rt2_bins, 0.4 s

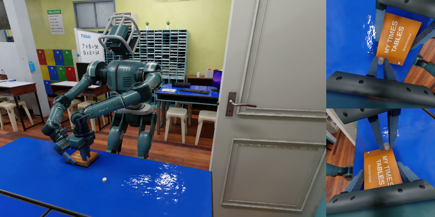R 510 -14 24, -3 77 -64, 100 4 0, 90. L 537 48 52, 0 0 -100, -100 -4 0, 16. Base. Camera 1062 596 540, -90 -28 -33, -30 95 1

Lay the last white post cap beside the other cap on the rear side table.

0 128 128 128 128 128 128 70 129 128 132 128 128 128 255 128 128 128
